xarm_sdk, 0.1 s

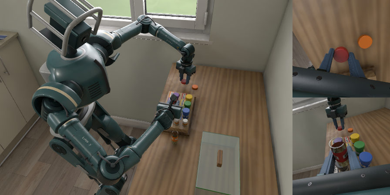R 441 111 939, 5 94 -34, 100 -6 0, 29. L 453 407 852, -3 1 -100, 87 -50 -3, 36. Base. Camera 578 -738 1752, -23 71 -67, 96 27 -5
right.set_servo_cartesian([441.4, 111.1, 938.6, -179.6, -70.1, 86.4])
right.set_gripper_position(225)
left.set_servo_cartesian([453.2, 406.7, 851.5, -178.4, 0.3, 60.1])
left.set_gripper_position(275)
base.move(0.0, 0.0, 0.0)

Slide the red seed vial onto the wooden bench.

right.set_servo_cartesian([428.6, 59.6, 938.6, -179.6, -70.1, 85.9])
right.set_gripper_position(1)
left.set_servo_cartesian([452.3, 407.8, 821.5, -178.5, 0.1, 60.1])
left.set_gripper_position(10)
base.move(0.1, 0.0, 0.0)
